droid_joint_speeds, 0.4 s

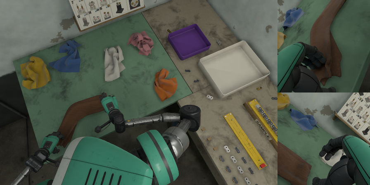R joints 32 55 -67 137 -14 -77 80, 417 -116 933, 42 1 -91, 91 1 42, 45, tips 15 17 124, 24 77 125, 7 77 125, -10 41 66, -22 39 60. L joints 12 81 -50 130 29 -27 35, 346 201 838, 9 -6 -99, -80 59 -11, 55, tips 15 -12 124, 21 -81 125, 4 -82 125, -12 -82 122, -28 -84 109. Torso joints 310. Base. Camera -27 -108 2042, 35 -16 -92, -43 -90 0

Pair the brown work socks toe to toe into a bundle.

[0.00, 0.00, 0.00, 0.00, 0.00, 0.00, 0.00, 0.53, 0.000, 0.000, 0.000, 0.000, 0.000, 0.000, 0.000, 0.000, 0.000, 0.000, 0.000, 0.000, 0.000, 0.000, 0.000, -0.01, -0.02, 0.01, -0.01, -0.05, 0.01, 0.02, 0.57, 0.002, -0.033, -0.004, 0.000, 0.016, -0.001, 0.000, 0.007, 0.000, 0.000, 0.016, 0.000, 0.002, 0.016, 0.000, 0.000, 0.000, 0.000, 0.000]
